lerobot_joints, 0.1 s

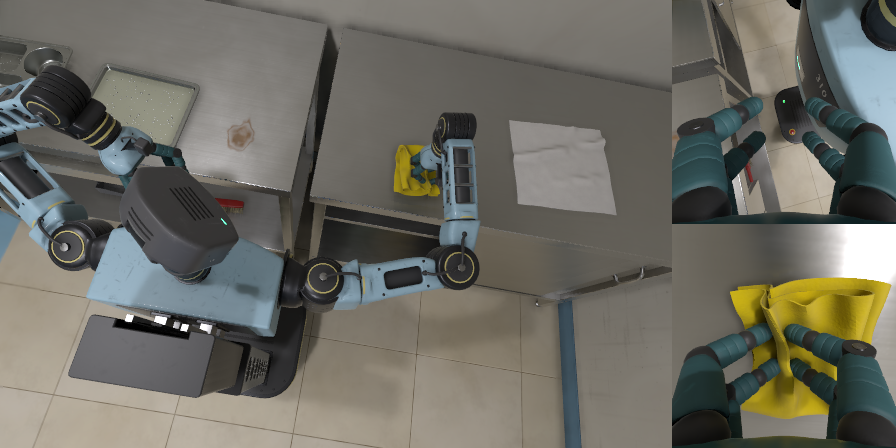R joints 85 78 -71 89 -92 105 96, 450 -470 916, 0 -1 -100, -9 100 -1, 9, tips 18 -17 127, 19 8 125, -19 11 126, -19 -10 126. L joints 114 56 -51 128 -30 86 -101, 194 78 1141, -15 -56 -82, -96 26 0, 36, tips 19 26 131, 19 -26 131, -19 -26 131, -19 26 131. Torso joints 572. Camera -83 -220 1822, 36 -3 -93, 16 -98 9
{"right_j1.pos": 85.0, "right_j2.pos": 77.7, "right_j3.pos": -70.7, "right_j4.pos": 89.5, "right_j5.pos": -91.7, "right_j6.pos": 104.6, "right_j7.pos": 96.2, "right_grip.pos": 8, "right_thumb_x.pos": 18.4, "right_thumb_y.pos": -17.0, "right_thumb_z.pos": 127.2, "right_index_x.pos": 18.6, "right_index_y.pos": 7.9, "right_index_z.pos": 124.8, "right_middle_x.pos": -18.6, "right_middle_y.pos": 10.5, "right_middle_z.pos": 125.7, "right_ring_x.pos": -18.6, "right_ring_y.pos": -10.0, "right_ring_z.pos": 125.8, "left_j1.pos": 113.6, "left_j2.pos": 56.0, "left_j3.pos": -51.5, "left_j4.pos": 128.1, "left_j5.pos": -29.6, "left_j6.pos": 86.5, "left_j7.pos": -100.7, "left_grip.pos": 32, "left_thumb_x.pos": 18.6, "left_thumb_y.pos": 25.8, "left_thumb_z.pos": 130.9, "left_index_x.pos": 18.6, "left_index_y.pos": -26.1, "left_index_z.pos": 131.0, "left_middle_x.pos": -18.6, "left_middle_y.pos": -25.9, "left_middle_z.pos": 131.1, "left_ring_x.pos": -18.6, "left_ring_y.pos": 26.1, "left_ring_z.pos": 131.2, "t1.pos": 572.3}

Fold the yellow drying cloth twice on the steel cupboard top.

{"right_j1.pos": 84.9, "right_j2.pos": 77.7, "right_j3.pos": -70.7, "right_j4.pos": 89.4, "right_j5.pos": -91.6, "right_j6.pos": 104.6, "right_j7.pos": 96.2, "right_grip.pos": 9, "right_thumb_x.pos": 18.4, "right_thumb_y.pos": -15.2, "right_thumb_z.pos": 128.6, "right_index_x.pos": 18.6, "right_index_y.pos": 11.9, "right_index_z.pos": 128.8, "right_middle_x.pos": -18.6, "right_middle_y.pos": 12.5, "right_middle_z.pos": 128.6, "right_ring_x.pos": -18.6, "right_ring_y.pos": -11.0, "right_ring_z.pos": 128.8, "left_j1.pos": 113.6, "left_j2.pos": 56.0, "left_j3.pos": -51.5, "left_j4.pos": 128.1, "left_j5.pos": -29.6, "left_j6.pos": 86.5, "left_j7.pos": -100.7, "left_grip.pos": 32, "left_thumb_x.pos": 18.6, "left_thumb_y.pos": 25.5, "left_thumb_z.pos": 131.2, "left_index_x.pos": 18.6, "left_index_y.pos": -26.5, "left_index_z.pos": 131.4, "left_middle_x.pos": -18.6, "left_middle_y.pos": -26.2, "left_middle_z.pos": 131.1, "left_ring_x.pos": -18.6, "left_ring_y.pos": 26.4, "left_ring_z.pos": 131.3, "t1.pos": 572.3}
